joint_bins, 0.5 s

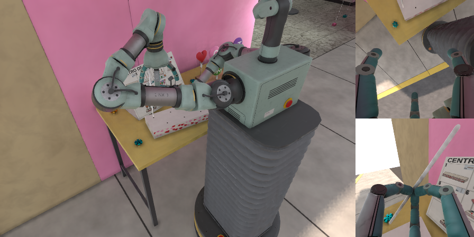R joints 79 -4 -128 82 -38 -58 -73, 527 261 224, 49 87 3, 72 -38 -58, 4, tips 0 -13 132, 7 5 133, -7 4 133. L joints 142 74 -94 133 -105 146 -82, 243 340 469, 0 0 -100, 0 -100 0, 142, tips 0 82 147, 71 -41 147, -71 -41 147. Torso joints 419. Base. Camera -475 684 988, 65 -38 -66, -54 -84 -4

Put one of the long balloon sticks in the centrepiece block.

124 130 133 116 95 150 69 0 128 128 128 128 128 128 128 128 128 128 128 128 128 128 129 127 255 128 128 128 128 128 128 128 128 128 127 128 128 128
